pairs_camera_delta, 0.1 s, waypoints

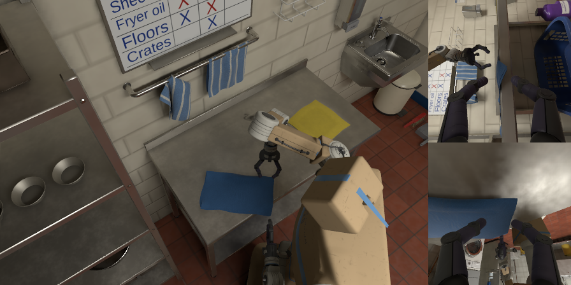R 251 155 1537, -1 86 52, 99 6 -9, 45, tips 0 -33 145, 0 29 146. L 246 368 1458, 3 -82 57, 3 57 82, 42, tips 0 29 146, 0 -29 147. Camera 2299, -3 -56 -83

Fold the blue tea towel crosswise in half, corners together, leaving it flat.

R: position x=+1 y=+1 z=+3 rotation rx=+0.0 ry=-0.6 rz=-0.6 grip=+7 thumb thumb_x=+0 thumb_y=-2 thumb_z=+0 index index_x=+0 index_y=+5 index_z=+0 | L: position x=+2 y=-1 z=+3 rotation rx=+0.0 ry=-0.3 rz=-0.4 grip=+1 thumb thumb_x=+0 thumb_y=-1 thumb_z=+0 index index_x=+0 index_y=+0 index_z=+0
